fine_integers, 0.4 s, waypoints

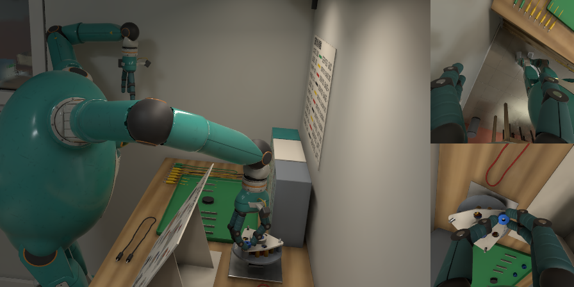R 411 -466 103, 0 0 -100, -100 -5 0, 12, tips 0 -15 144, 12 14 146, -12 15 146. L 253 375 299, 0 0 -100, 0 -100 0, 126, tips 0 75 145, 12 -74 147, -12 -74 147. Base. Camera -51 -1385 691, 34 89 -31, 94 -34 7
41081,-46643,10277,22770,-21632,22,1205,0,-1500,14447,1151,1364,14630,-1152,1464,14577,25278,37546,29856,-31389,-7,-31,12610,0,7514,14545,1152,-7402,14657,-1151,-7402,14656,0,0,0

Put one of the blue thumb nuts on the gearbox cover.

41050,-46736,10275,10449,-29617,16,0,0,-596,14092,1151,688,14316,-1151,720,14312,25257,37560,29857,-31390,1,-31,12610,0,7514,14545,1152,-7402,14657,-1151,-7402,14656,-2,-16,1
